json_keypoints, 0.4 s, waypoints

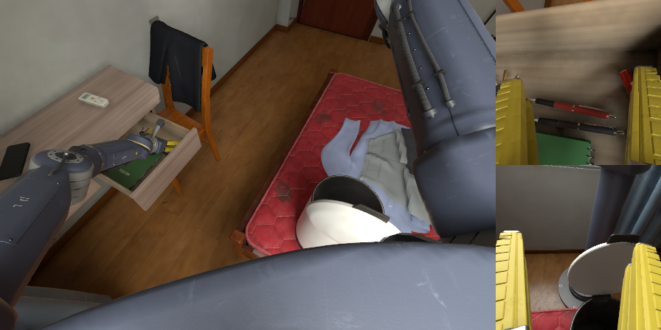R 183 -491 440, -60 76 -23, 79 62 -1, 110. L 830 175 41, 67 -28 -69, -55 -81 -20, 110. Camera 88 -18 848, 53 -14 -84, -26 -97 0
{"right": {"points": [254.7, -582.2, 467.6, 131.4, -530.7, 439.9, 233.8, -450.4, 439.1]}, "left": {"points": [750.1, 207.8, 123.5, 794.8, 121.8, 27.6, 865.6, 227.2, 53.8]}}

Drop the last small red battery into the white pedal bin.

{"right": {"points": [255.0, -582.2, 467.6, 131.6, -530.7, 439.9, 234.0, -450.4, 439.1]}, "left": {"points": [748.1, 210.2, 120.7, 788.9, 121.9, 25.1, 865.3, 223.5, 52.1]}}
